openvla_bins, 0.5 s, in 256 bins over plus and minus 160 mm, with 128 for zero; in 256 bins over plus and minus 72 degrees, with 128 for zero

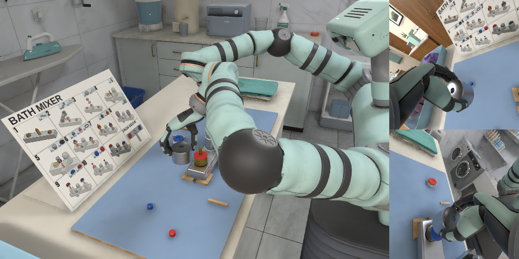R 86 -72 1007, 3 86 50, 94 -19 28, 44, tips 13 11 104, 20 68 105, 6 68 105. L -34 47 729, 3 87 50, 97 -15 20, 43, tips 12 -12 104, 20 -66 105, 5 -68 105. Base. Camera 587, -3 -87 -50

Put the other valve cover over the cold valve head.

130 151 127 128 128 128 94 128 128 128 128 128 128 128 128 128 128 128 128 128 128 128 90 129 127 129 128 128 128 128 128 128 128 128 128
